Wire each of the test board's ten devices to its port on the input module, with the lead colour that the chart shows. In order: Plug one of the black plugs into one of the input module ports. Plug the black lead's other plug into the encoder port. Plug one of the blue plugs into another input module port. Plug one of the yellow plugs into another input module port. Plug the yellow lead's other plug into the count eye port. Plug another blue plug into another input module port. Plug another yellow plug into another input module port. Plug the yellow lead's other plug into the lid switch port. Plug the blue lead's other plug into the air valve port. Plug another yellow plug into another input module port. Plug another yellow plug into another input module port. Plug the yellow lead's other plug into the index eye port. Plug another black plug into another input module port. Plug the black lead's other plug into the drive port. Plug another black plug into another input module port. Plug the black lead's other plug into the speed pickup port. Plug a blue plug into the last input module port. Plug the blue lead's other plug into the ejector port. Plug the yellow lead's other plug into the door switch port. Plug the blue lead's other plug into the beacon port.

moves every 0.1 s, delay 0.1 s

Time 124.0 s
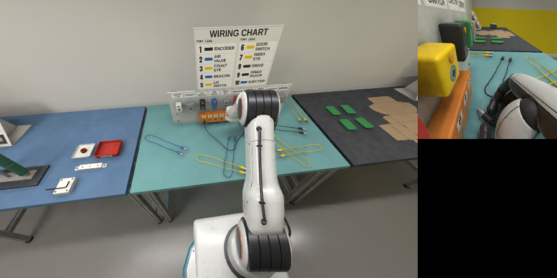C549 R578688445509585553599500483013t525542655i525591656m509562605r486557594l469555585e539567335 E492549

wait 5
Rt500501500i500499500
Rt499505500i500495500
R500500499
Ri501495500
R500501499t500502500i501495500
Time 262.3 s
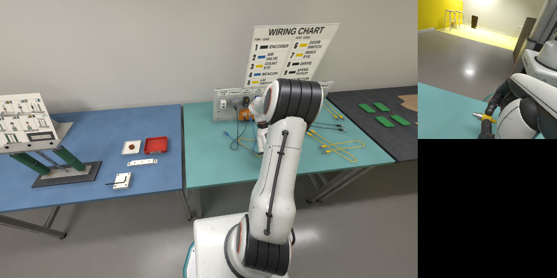C548 R591667372538593504510501400000t525550654i526579656m509564589r486561580l468559572e544545321 E492549

R480488509500484500500
R480488509500484500500
R481488508500483500500
R481488508500483500500
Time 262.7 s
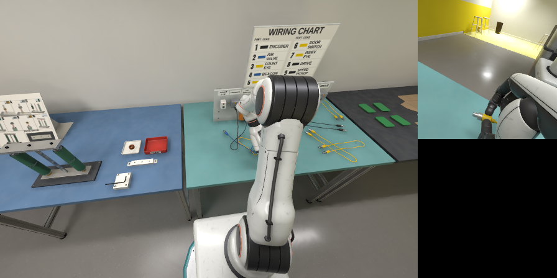C548 R583663377536593512532500405000t525551654i526580656m509564589r486561580l468559572e539542317 E492549

R481488509500483500500
R480488510500483500500
R480488510501483500500
R480488510501483500500
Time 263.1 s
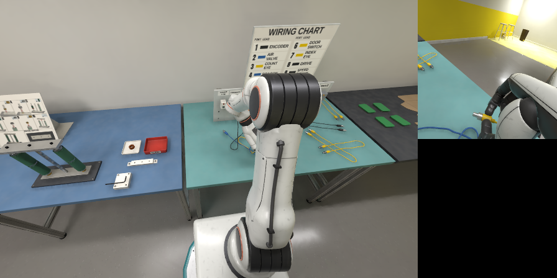C548 R573657382531593522559500419000t525551654i526580656m509564589r486561580l468559572e533537308 E492549

R478489511500483500500
R475491514500483500500
R474494515500483500500
R474495517500483501500
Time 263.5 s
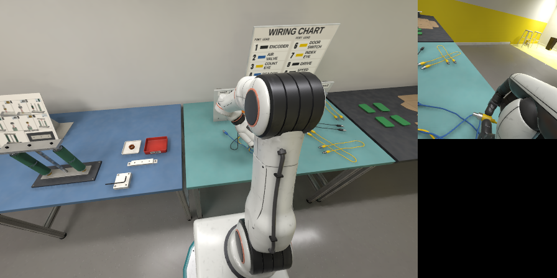C548 R562653389524592530578500437000t525551654i526580656m509564589r486561580l468559572e530535304 E492549

R475494517501483501500
R476492517501483500500
R475492517500483500500
R474493517500483501500
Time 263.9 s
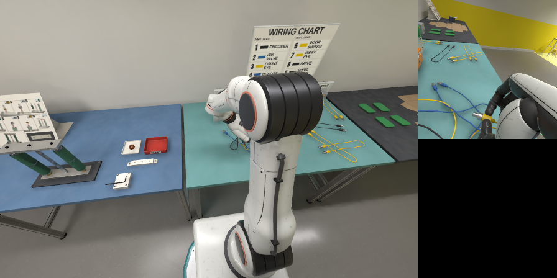C548 R552651396517592534590500457000t525551654i526580656m509564589r486561580l468559572e528534302 E492549

R475494517501483501500i501492497
R475494518501483501500t501509496i501491496
R476495521501483501500
R477495527501484501500
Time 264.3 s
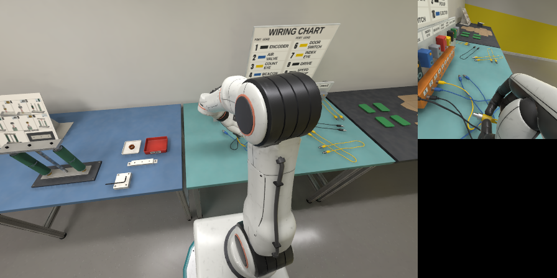C548 R539648406506593537599500484000t524551654i526580657m509564589r486561580l468559572e526533300 E492549

R482497533501489500500
R486499539501492500500
R489500542501494501500
R491500541501496501500
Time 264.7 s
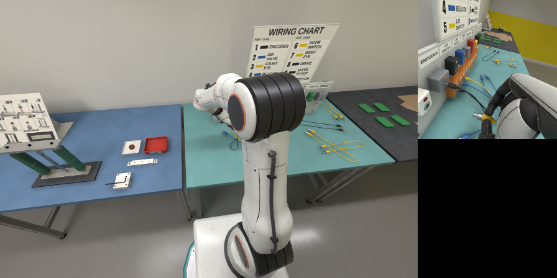C548 R531647419501593538600500499000t524551654i526580657m509564589r486561580l468559572e524536306 E492549

R494500533
R498499523
R500498514
R500499509t502508497i502492496
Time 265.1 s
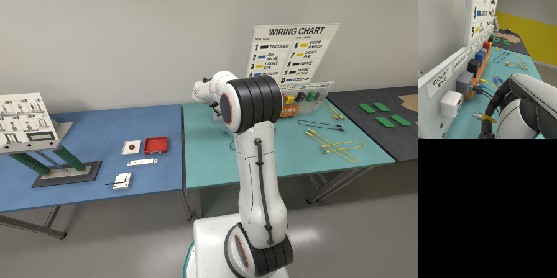C548 R528648435499593537600500503000t524551654i526580657m509564589r486561580l468559572e521543316 E492549

R500499506t501507497i501493496
R501500504t501504499i501496498r499500499
R501499503501499500500
R500499503
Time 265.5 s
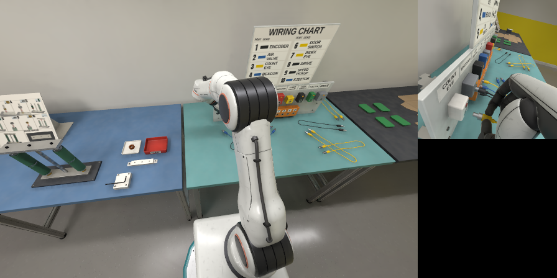C548 R528648438498592538600500503001t524550654i526580657m509564589r485561579l468559572e521544318 E492549

hold
hold
hold
hold
hold
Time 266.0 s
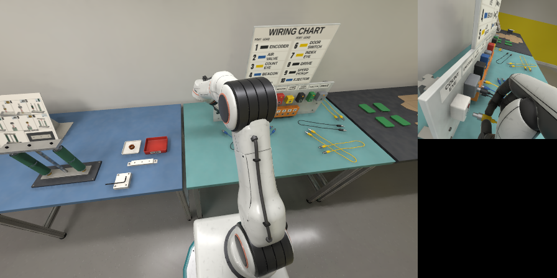C548 R527648438498592539600500504001t524550655i526580657m509564589r485561579l468559572e521544318 E492549

R502499499
hold
hold
hold
hold
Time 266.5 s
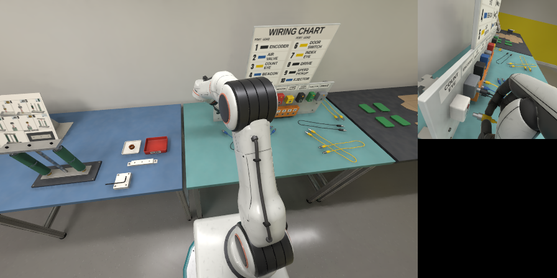C548 R528648438498592539600500504001t524550655i526580657m509564589r485561579l468559572e521544318 E492549

R500498500498501500500
R500497501497501500500
R500498501496501500500
R500498501496501500500
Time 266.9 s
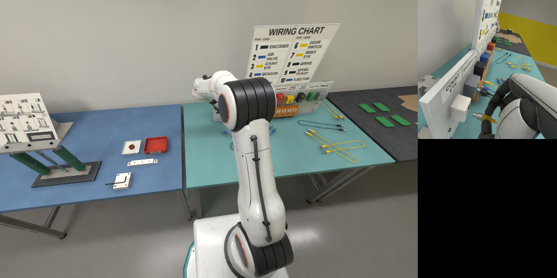C548 R527647439499593536600500503001t524550655i526580657m509564589r485561579l468559572e521546320 E492549

R499499503
R499499504
hold
hold
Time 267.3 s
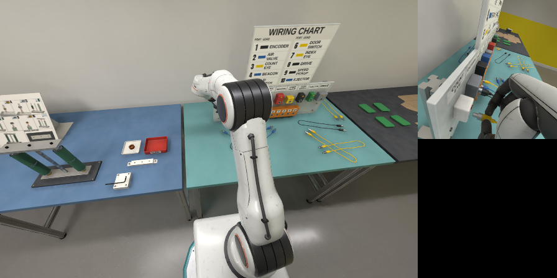C548 R527647440499594533600500502001t524550655i526580657m509564589r485561579l468559572e520547322 E492549

hold
R501499499
hold
hold
R501500500
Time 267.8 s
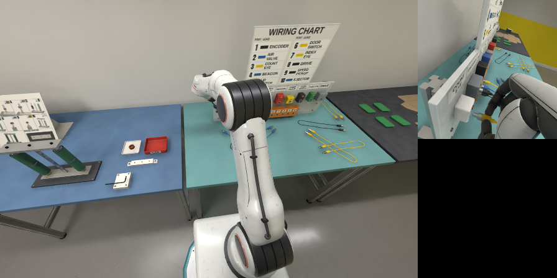C548 R527647440499594533600500502001t524550655i526580657m509564589r485561579l468559572e520547322 E492549

R502500501
hold
R502499500
hold
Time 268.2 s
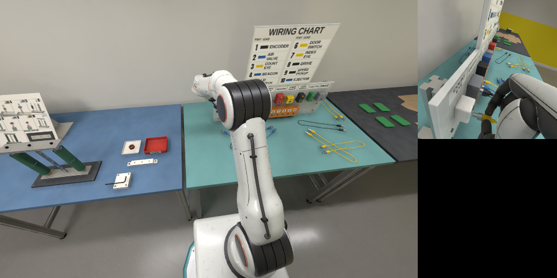C548 R527648441499594533600500502001t524550655i526580657m509564589r485561579l468559572e520548322 E492549

R501499500
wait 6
R500499499
hold
R500498500
hold
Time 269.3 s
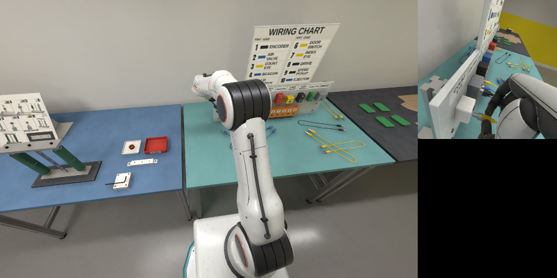C548 R527647441499594533600500502001t524550655i526580657m509564589r485561579l468559572e520548322 E492549

R501499500
R501499500
R501499501
hold
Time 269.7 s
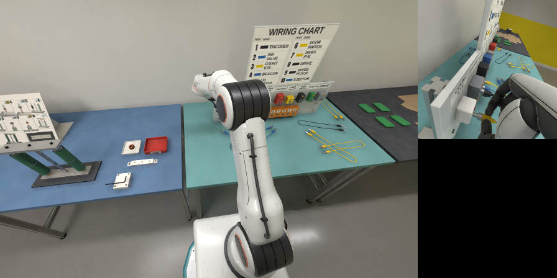C548 R527647442499594533600500502001t524550655i526580657m509564589r485561579l468559572e520548323 E492549

R501500500
R501499499
hold
hold
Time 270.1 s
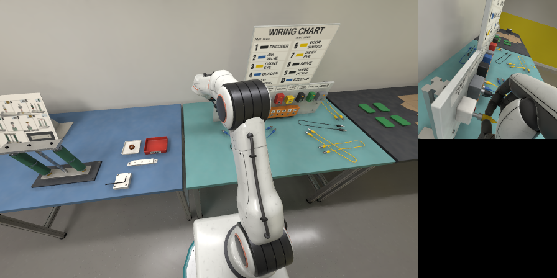C548 R527647442499594533600500502001t524550655i526580657m509564589r485561579l468559572e520548323 E492549

hold
hold
hold
R500500499
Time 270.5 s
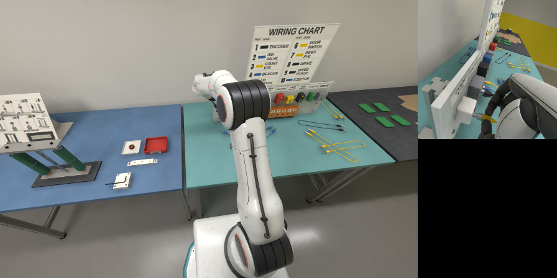C548 R527647442499594533600500502001t524550655i526580657m509564589r485561579l468559572e520548323 E492549

hold
R499499499
R499499500m500499501r500500501l501500501
hold
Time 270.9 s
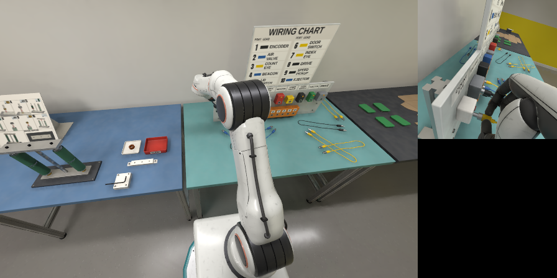C548 R527647442499594533600500502001t524550655i526580657m509564589r485561579l468559572e520548323 E492549

R501499501
Rt502506497i501494497
R501499499m500501499r500500499
Rt502507497i501493497
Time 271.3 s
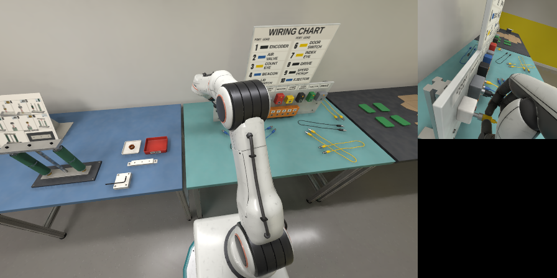C548 R527647442499594533600500502000t525550654i526580657m509564590r485561580l468559573e520548323 E492549

hold
hold
hold
hold
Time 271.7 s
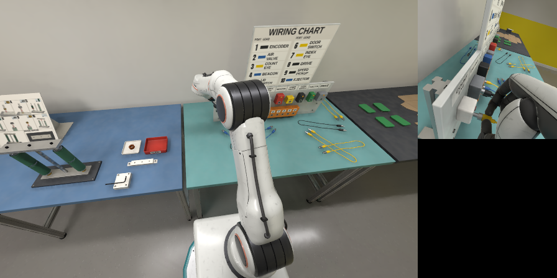C548 R527647442499594533600500502000t525550654i526580657m509564589r485561580l469559572e520548323 E492549

Rt501505498i501495498m500500499r500501499l500500499
Rt501504498i500496498m500499500l501500500
hold
Ri501496498m500500501r500500501
hold
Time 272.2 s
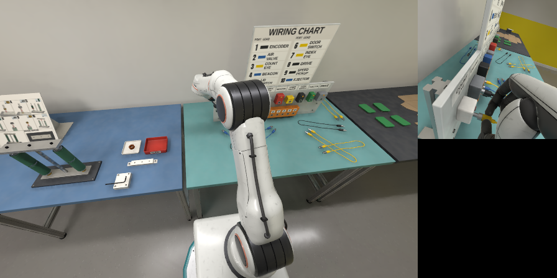C548 R527647442499594533600500502000t525550654i526580657m509563589r486562580l469559572e520548323 E492549

hold
hold
hold
hold
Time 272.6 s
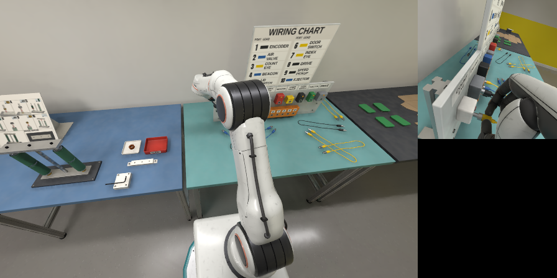C548 R527647442499594533600500502001t525550654i526580657m509564589r486561580l469559572e520548323 E492549

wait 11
Ri500495498m500500501r500499500l501500501
Rt501505498i501495497r500500499
R501500500m500500499l501500500
R500500500m500500499l500500499
R500499500t502506498i501494497
Rt502507498i501493497
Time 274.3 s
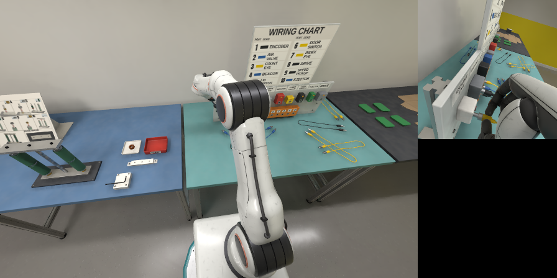C548 R527648442499594533600500502000t524550654i526580656m509564589r486561580l469559572e520548323 E492549

R501499501t502508497i501492496
R501499502t502509496i502491495
Rt502510496i502490495
R501499499t502511495i502489494
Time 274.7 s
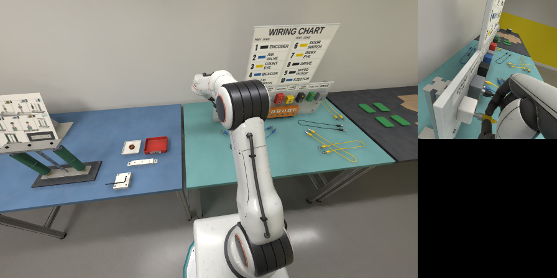C548 R527647442499594533600500502000t524551654i526580656m509564589r486561580l469559572e520549323 E492549

hold
hold
hold
hold
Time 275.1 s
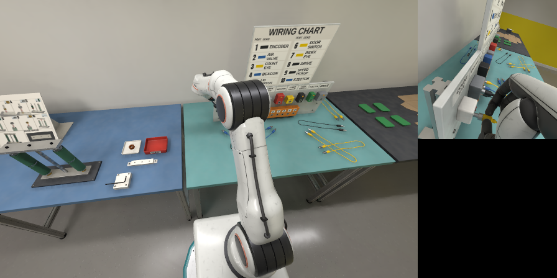C548 R527647442499594533600500502000t524551654i526579656m509564589r486561580l469559572e520548323 E492549

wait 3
R501499500
R501500501
hold
hold
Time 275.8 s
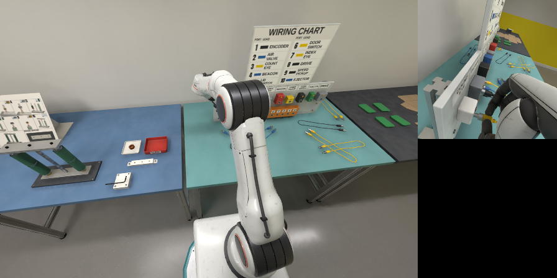C548 R527647442499594533600500502000t524551654i526579656m509564589r486561580l469559572e520549323 E492549

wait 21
Rt503511496i502489495
hold
hold
hold
hold
hold
hold
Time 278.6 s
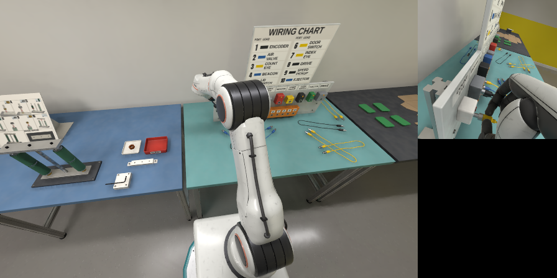C548 R527647442499594533600500502000t524551654i526579656m509564589r486561580l469559572e520548323 E492549

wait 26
Rt504511495
hold
hold
hold
hold
hold
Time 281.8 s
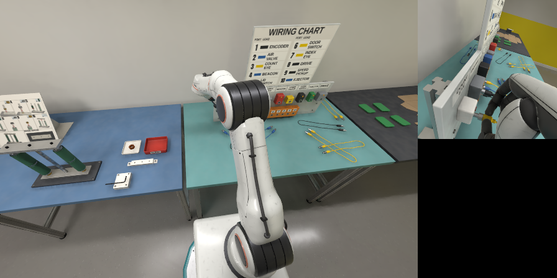C548 R527647442499594533600500502000t524551654i526579656m509564589r486561580l469559572e520548323 E492549

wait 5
R500499500
R500498499
R500498498
R501498498
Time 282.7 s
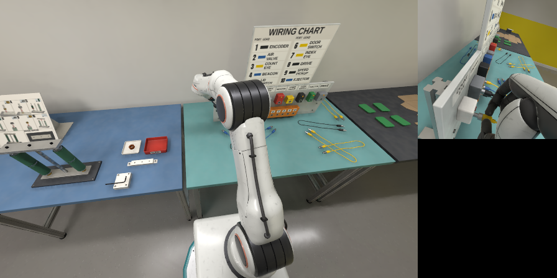C548 R527647442499594533600500502000t525551654i526579656m509564589r486561580l469559572e520548323 E492549

R501498498t503509496i502491495
Rt502506498i501494497
Rt501504499i501495498
hold
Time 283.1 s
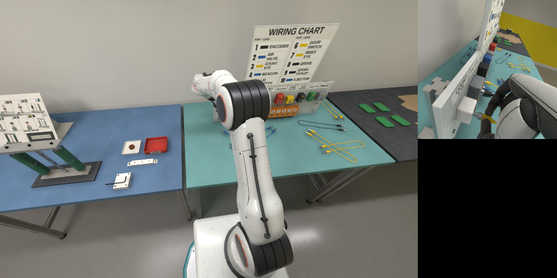C548 R527647441499594533600500502000t526550654i526579657m509564589r486561580l469559572e520548323 E492549

Rt501505498
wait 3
R500499500
hold
R500500501
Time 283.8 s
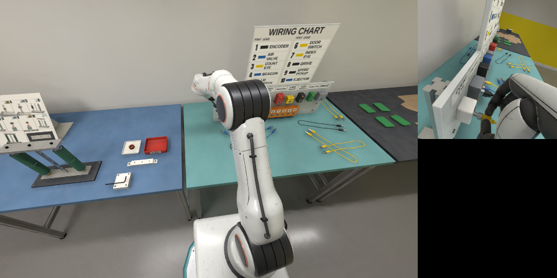C548 R527647442499594533600500502000t526550654i526580657m509564589r486561580l469559572e520548323 E492549

Rt501506498i501493497
R500499501i501494497
R500499502t501507497i501493496
Rt501508497i501492496
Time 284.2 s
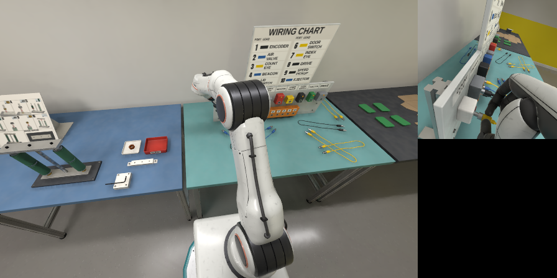C548 R527647442499594533600500502000t526550654i526580657m509564589r486561580l469559572e520548323 E492549

R501499499t502509496i502491495
Rt502510496i502490495
hold
hold
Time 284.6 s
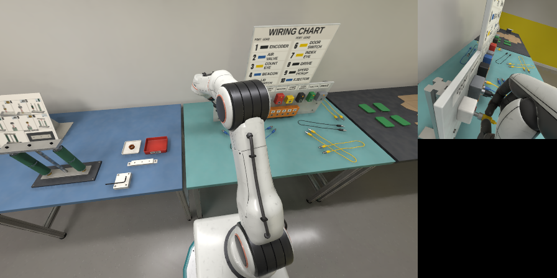C548 R527647442499594533600500502000t526551654i526579656m509564589r486561580l469559572e520548323 E492549

hold
hold
R501499498t501511495i502489494
R501500497t501512495
R501500497t501508497i501492496
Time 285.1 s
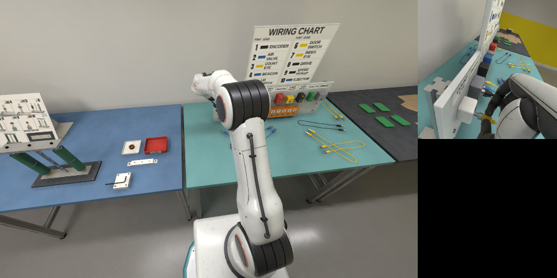C548 R527647442499594533600500502000t525551654i526579656m509564589r486561580l469559572e520548323 E492549

R501499497t501505498i501495498
R501499497
R500499496
hold
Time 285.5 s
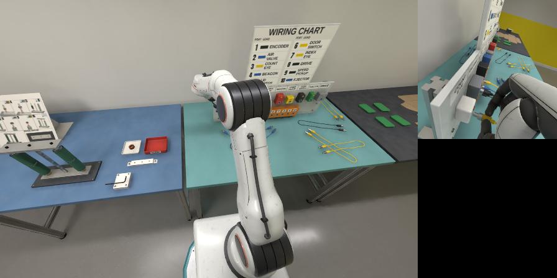C548 R527647441499594533600500502000t525550655i526579657m509564589r486561580l469559572e520547322 E492549

hold
hold
hold
R502499499500499500500
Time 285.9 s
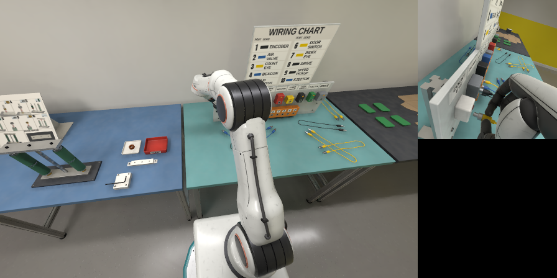C548 R527647440499594533600500502000t525550655i526579657m509564589r486561580l469559572e520547322 E492549

R502499500500498500500
R502499500501497500500
R502499500501496500500
R501499500500497500500
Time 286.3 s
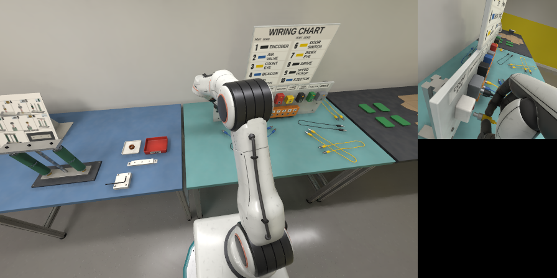C548 R527647441498594533600500506000t525550655i526579657m509564589r486561580l469559572e521547321 E492549

R500499500500498500500t501506498i501494497
R500499500
R501499500501499500500
R501499501
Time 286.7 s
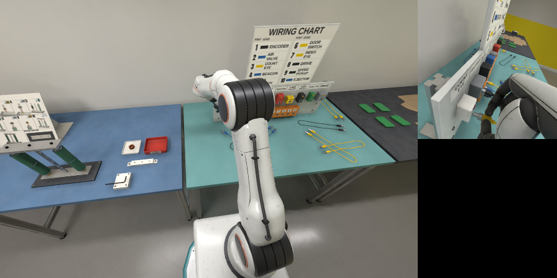C548 R527647441497594534600500509000t525550655i526579657m509564589r486561580l469559572e521546321 E492549

hold
hold
R501499500
R500499501
hold
